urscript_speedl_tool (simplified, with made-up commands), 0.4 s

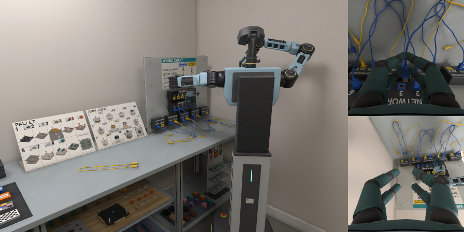R 537 97 1819, -32 81 49, -84 0 -55, 25, tips 19 -20 131, 19 20 131, -19 20 131, -19 -20 131. L 133 416 1924, 0 100 0, -71 0 -70, 0, tips 19 4 131, 19 -5 132, -19 -13 131, -19 12 131. Base. Camera 626, -1 25 97, 100 2 0

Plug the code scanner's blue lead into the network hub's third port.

right: speedl(in_tool([0.001, 0.000, -0.001, 0.00, 0.00, 0.00]), a=5)
right: rq_move(198)
right: set_thumb([0.000, 0.000, 0.000])
right: set_index([0.000, 0.000, 0.000])
right: set_middle([0.000, 0.000, 0.000])
right: set_ring([0.000, 0.000, 0.000])
left: speedl(in_tool([-0.027, -0.009, 0.042, 0.00, 0.01, 0.01]), a=5)
left: rq_move(255)
left: set_thumb([0.000, 0.000, 0.000])
left: set_index([0.000, 0.000, 0.000])
left: set_middle([0.000, 0.000, 0.000])
left: set_ring([0.000, 0.000, 0.000])
set_base([0.000, 0.000, 0.000])
